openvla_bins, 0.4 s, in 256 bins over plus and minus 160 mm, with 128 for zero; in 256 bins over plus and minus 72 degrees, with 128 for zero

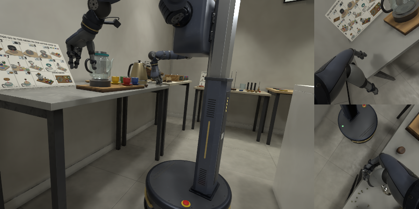R 31 -198 1468, 39 63 67, -21 77 -60, 0, tips 15 43 122, 23 55 124, 6 55 124, -10 43 56, -22 42 51. L -282 -147 660, -6 98 19, 87 14 -48, 96, tips 15 12 123, 24 -106 124, 7 -106 126, -10 -40 66, -21 -39 60. Base. Camera 931, 7 -98 -19

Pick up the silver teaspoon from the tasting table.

128 125 128 128 128 128 0 128 128 128 128 128 128 128 128 128 128 128 128 128 128 128 128 128 128 128 128 128 255 128 128 128 128 128 128 128 128 128 128 128 128 128 128 128 128 128 128
